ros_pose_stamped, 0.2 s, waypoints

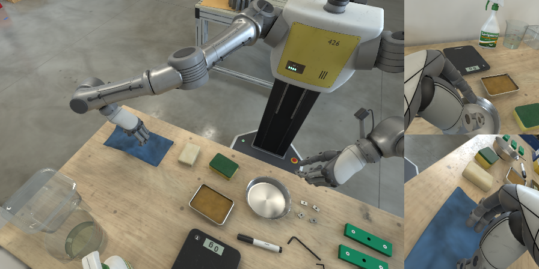R 593 -503 48, 1 0 -100, -5 100 0, 50, tips 13 18 134, 25 84 135, 7 84 135, -11 84 131. L 547 73 192, -9 -64 -76, -99 14 0, 8, tips 16 -33 134, 17 -68 136, 7 -47 80, -11 -43 71. Camera 948 -49 759, -54 -26 -80, -44 90 1
right_pose: {position: {x: 0.5934, y: -0.5034, z: 0.0485}, orientation: {x: -0.023, y: 1.000, z: -0.002, w: 0.003}}
right_gripper: {position: 0.0496}
right_thumb: {thumb_x: 0.0132, thumb_y: 0.0180, thumb_z: 0.1339}
right_index: {index_x: 0.0248, index_y: 0.0838, index_z: 0.1354}
right_middle: {middle_x: 0.0066, middle_y: 0.0838, middle_z: 0.1352}
right_ring: {ring_x: -0.0110, ring_y: 0.0843, ring_z: 0.1312}
left_pose: {position: {x: 0.5466, y: 0.0730, z: 0.1917}, orientation: {x: 0.617, y: -0.708, z: 0.226, w: 0.258}}
left_gripper: {position: 0.0082}
left_thumb: {thumb_x: 0.0157, thumb_y: -0.0331, thumb_z: 0.1341}
left_index: {index_x: 0.0169, index_y: -0.0680, index_z: 0.1357}
left_middle: {middle_x: 0.0072, middle_y: -0.0470, middle_z: 0.0799}
left_ring: {ring_x: -0.0107, ring_y: -0.0432, ring_z: 0.0710}

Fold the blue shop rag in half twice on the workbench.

right_pose: {position: {x: 0.5938, y: -0.5048, z: 0.0484}, orientation: {x: -0.022, y: 1.000, z: -0.002, w: 0.003}}
right_thumb: {thumb_x: 0.0131, thumb_y: 0.0183, thumb_z: 0.1341}
right_index: {index_x: 0.0248, index_y: 0.0843, index_z: 0.1354}
right_middle: {middle_x: 0.0064, middle_y: 0.0843, middle_z: 0.1352}
right_ring: {ring_x: -0.0110, ring_y: 0.0841, ring_z: 0.1312}
left_pose: {position: {x: 0.5472, y: 0.0721, z: 0.1911}, orientation: {x: 0.617, y: -0.708, z: 0.226, w: 0.258}}
left_gripper: {position: 0.0085}
left_thumb: {thumb_x: 0.0152, thumb_y: -0.0332, thumb_z: 0.1340}
left_index: {index_x: 0.0164, index_y: -0.0678, index_z: 0.1352}
left_middle: {middle_x: 0.0071, middle_y: -0.0471, middle_z: 0.0797}
left_ring: {ring_x: -0.0107, ring_y: -0.0437, ring_z: 0.0706}
